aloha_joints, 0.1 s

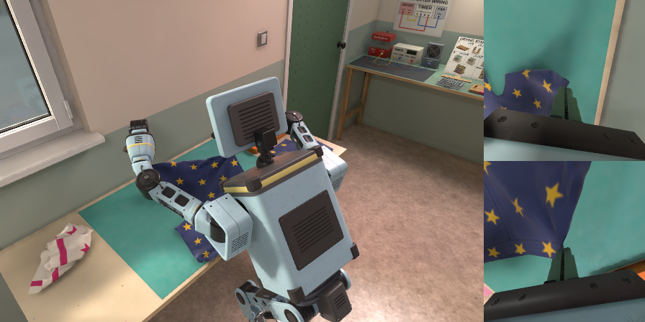R joints 135 27 -89 88 -82 96 -26, 564 -128 109, 1 0 -100, 100 -6 1, 3. L joints 132 26 -74 51 83 -109 -69, 669 279 159, 0 0 -100, 100 -6 0, 2. Torso joints 289. Base. Camera -623 684 1091, 65 -48 -58, -61 -79 -2
[2.296, 0.455, -1.293, 0.889, 1.442, -1.901, -1.199, 0.02, 2.349, 0.479, -1.551, 1.530, -1.425, 1.677, -0.456, 0.03, 0.289, 0.000, 0.000, 0.000]

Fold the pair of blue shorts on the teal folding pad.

[2.340, 0.473, -1.317, 0.908, 1.480, -1.925, -1.194, 0.00, 2.369, 0.475, -1.540, 1.527, -1.409, 1.698, -0.451, 0.00, 0.289, 0.000, 0.000, 0.000]
